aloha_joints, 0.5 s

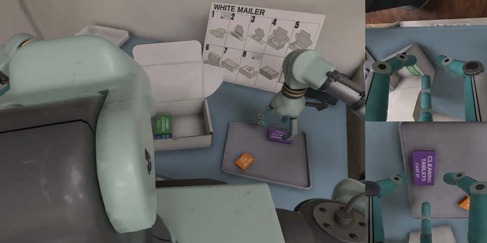R joints 66 59 -61 110 127 -127 -41, 449 -338 923, 0 0 -100, -68 73 0, 66, tips 0 -41 146, 35 20 146, -36 20 146. L joints 102 58 -92 117 -100 95 121, 428 214 1025, 0 -31 -95, -1 95 -31, 37, tips 0 27 147, 23 -13 146, -23 -13 147. Torso joints 357. Base. Camera -13 -47 1511, 65 3 -76, -3 -100 -6
[1.778, 1.004, -1.604, 2.034, -1.747, 1.650, 2.109, 0.26, 0.000, 0.027, 0.147, 0.023, -0.013, 0.146, -0.023, -0.013, 0.147, 1.152, 1.034, -1.059, 1.925, 2.210, -2.223, -0.708, 0.46, 0.000, -0.041, 0.146, 0.035, 0.020, 0.146, -0.036, 0.020, 0.146, 0.357, 0.000, 0.000, 0.000]

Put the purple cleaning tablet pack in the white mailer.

[1.779, 1.004, -1.604, 2.033, -1.746, 1.651, 2.109, 0.27, 0.000, 0.027, 0.147, 0.023, -0.013, 0.147, -0.023, -0.013, 0.147, 1.007, 1.024, -1.005, 1.944, 2.075, -2.153, -0.755, 0.47, 0.000, -0.042, 0.147, 0.036, 0.021, 0.147, -0.036, 0.021, 0.147, 0.356, 0.000, 0.000, 0.000]
